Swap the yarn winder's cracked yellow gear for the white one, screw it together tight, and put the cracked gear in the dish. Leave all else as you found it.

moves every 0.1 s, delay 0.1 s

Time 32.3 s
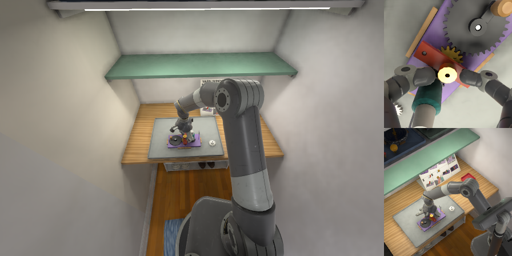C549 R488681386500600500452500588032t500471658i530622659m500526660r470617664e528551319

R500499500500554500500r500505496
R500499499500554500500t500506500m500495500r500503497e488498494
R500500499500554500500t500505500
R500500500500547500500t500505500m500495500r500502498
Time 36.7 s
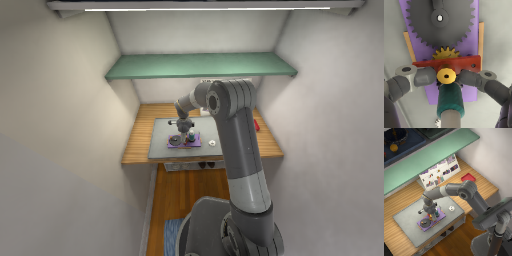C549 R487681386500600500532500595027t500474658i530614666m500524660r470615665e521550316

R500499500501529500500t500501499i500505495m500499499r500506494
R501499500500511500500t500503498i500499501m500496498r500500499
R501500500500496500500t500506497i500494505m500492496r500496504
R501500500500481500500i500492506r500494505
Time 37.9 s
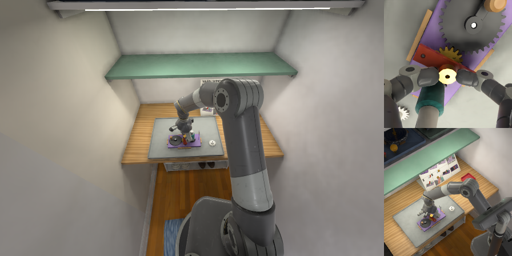C549 R487680386500600500443500583021t500476657i530607670m500521659r470604672e530551320

Ri500498501m500494498r500497502
R500499500t500504498m500495498r500498501
Rt500503499i500499500r500497501
Ri500499500m500496498r500499500
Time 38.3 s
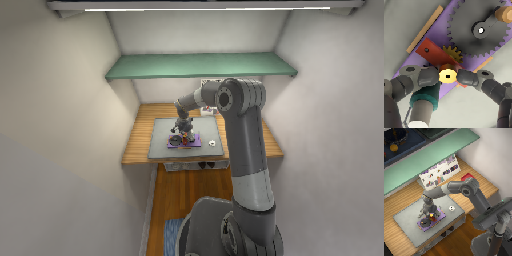C549 R487680386500600500434500575021t500477657i530602674m500521659r470600675e531551320

R500496500i500498501r500499500
R500489500i500497501r500497501
R497480500501501500500i500496502m500495498
R490470500501504500500t500504499m500494498
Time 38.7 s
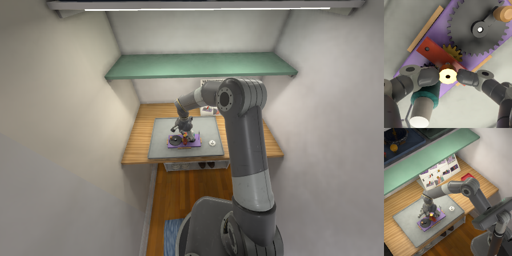C549 R487678386500600500434500575022t500477658i530600674m500521659r470597675e531550319

R480470499501508500500i500497501
R468480498502513500500
R460492497502516500500
R457498497503517501500t500503499m500495498
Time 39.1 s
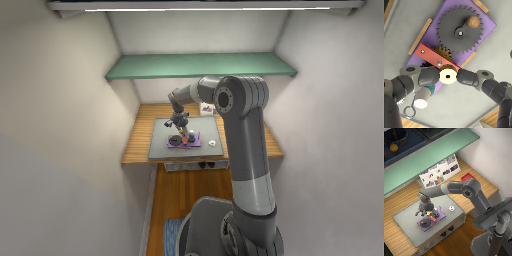C549 R479666386500600502444498583021t500477658i530596676m500521660r470595676e527547315

R458501497503517501500i500501499m500496498r500502499
R458504498503517501500i500503499r500504498
R458510499503517501500t500502499i500505498r500505497
R462519498503515502500i500505497r500506497
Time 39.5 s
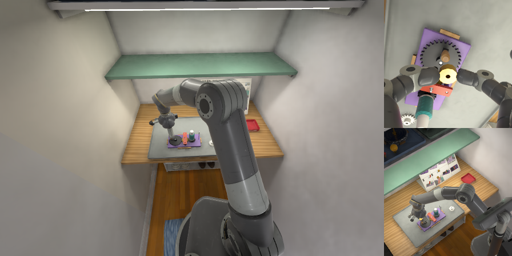C549 R458667385500600506470494595022t500477658i530598675m500522660r470597675e512552314

R469526498503512502500i500504498r500505498e479517506
R480531499503508501500i500503498e484518508
R488533500502505501500e487517508
R494533500t500503499
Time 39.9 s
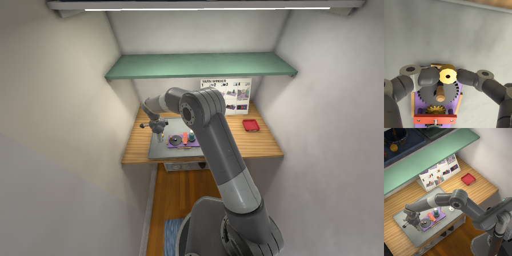C549 R446679384500600510487490599022t500477658i530602672m500522660r470603672e504560318

R498529499r500499500
R500522499i500499501
R501514499
R501507499
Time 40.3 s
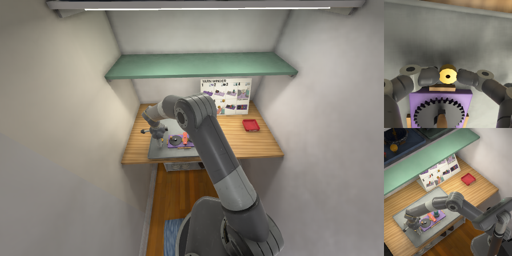C549 R445690384500599510488490599022t500477658i530603672m500522660r470602673e502564320

Rt500502499m500497499
R501500499500501500500t500500501i500501499m500499500
Rt500498500m500501500
Rt500497500m500502500
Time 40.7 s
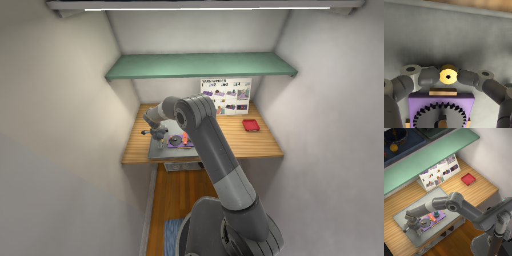C549 R445691384500599510488490599022t500477658i530602673m500522660r470602672e501564320

R501500500t500496500m500503500
Rt500493500i500504498m500506500r500504498
Ri500512493m500506500r500512493
Rt500495500i500514491r500515491
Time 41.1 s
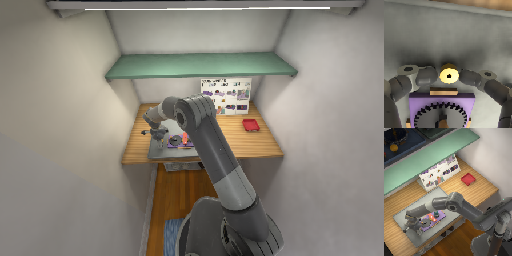C549 R445691384500599510489490599029t500473658i530603672m500526660r470603672e502564320

Ri500514490m500502500r500515490
R500499500i500511492r500511491
R499492500i500508494r500507494
R499484499t500497500m500502500r500504496
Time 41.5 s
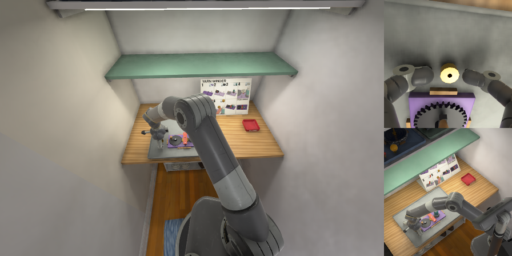C549 R445691384500599510489490599038t500469658i530620661m500530660r470621661e502564320

R502472499t500493504i500502498m500511509
R507463501t500487514m500514516r500505496
R517461501499501500500t500476517m500523516
R527465500497501500500t500472513i500503497m500525509
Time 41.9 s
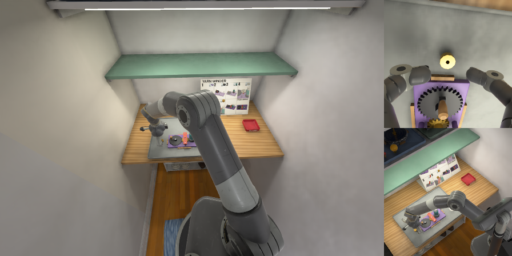C549 R446680384499599511489489599054t500462663i530623659m500539669r470621660e505558317

R538475501496501500500t500476506m500522503r500501499
R546485503496502500500
R552493502496503500500m500506500
R554498501496503499500t500497499
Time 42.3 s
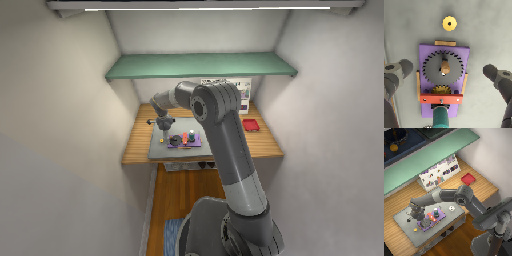C549 R461669384499600507491493599109t500433676i530622659m500566678r470625657e515550313

R550499501496503499500t500499500
R542499502496502500500
R529503502497501500500
R516507501
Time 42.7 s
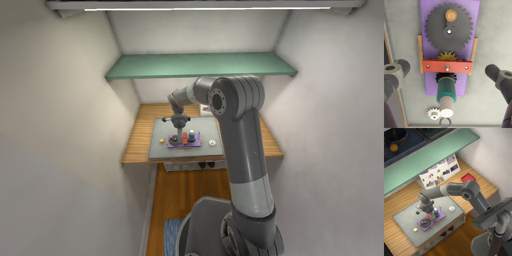C549 R483668385499600502495498600114t500431676i530622659m500567678r470625657e526545312

R506506500499501499500
hold
hold
hold
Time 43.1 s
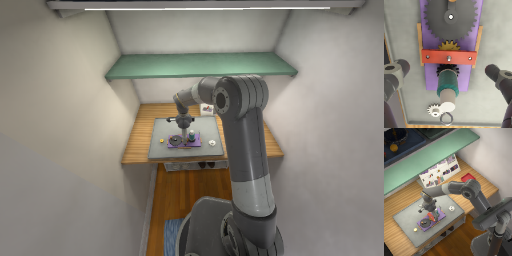C549 R487670385500600500496500600114t500430676i530622659m500567678r470625657e527546313

R500506501
R501513502500499500500
R501519503
R501521503
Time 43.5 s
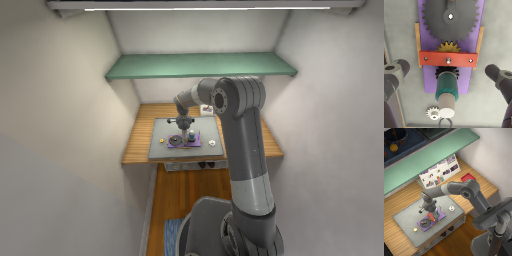C549 R487675386500600500495500600114t500430676i530622659m500567678r470625657e527548316

R500519501
R500514500t500505500i500503497m500495500
R501507499t500512500m500488500
R501502500t500504500i500502498m500494501r500499501
